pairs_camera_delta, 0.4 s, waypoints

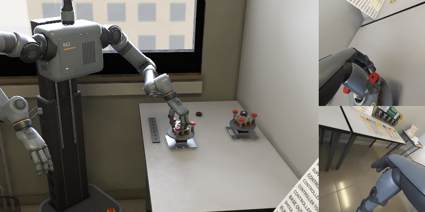R -441 210 1316, -1 92 40, 71 29 -64, 96, tips 17 -13 122, 29 106 123, 6 107 125, -18 107 121. L 86 99 1695, -3 92 40, -79 -27 56, 31, tips 17 -24 123, 26 -71 125, 6 -71 124, -13 -40 66. Base. Camera 883, 1 -92 -40

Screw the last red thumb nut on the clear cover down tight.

R: position x=+0 y=+0 z=+0 thumb thumb_x=+0 thumb_y=+0 thumb_z=+0 index index_x=+0 index_y=+0 index_z=+0 | L: position x=+0 y=+0 z=-2 rotation rx=+0.8 ry=-37.5 rz=-16.9 grip=-6 thumb thumb_x=+0 thumb_y=-2 thumb_z=+0 index index_x=+0 index_y=+6 index_z=+0 middle middle_x=+0 middle_y=+6 middle_z=+1 ring ring_x=+0 ring_y=+0 ring_z=+1 | base forward=+0 left=+0 turn_left=+0.0
